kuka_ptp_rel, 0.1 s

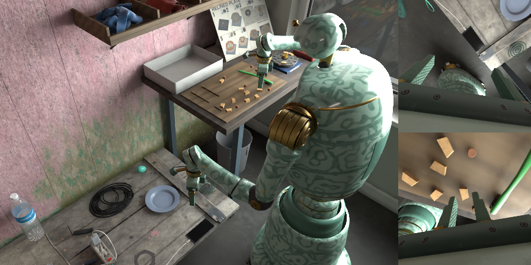R joints 78 57 -65 119 124 -124 75, 450 -263 872, -1 0 -100, 46 -89 -1, 30. L joints 14 6 4 103 54 -131 73, 422 292 630, 0 0 -100, 47 -88 0, 110. Torso joints 229. Base. Camera -139 991 1746, 46 -60 -66, -80 -61 0

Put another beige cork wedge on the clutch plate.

R: PTP_REL {A1 -0.93, A2 -0.25, A3 0.04, A4 -0.22, A5 -1.25, A6 0.63, A7 -0.51}
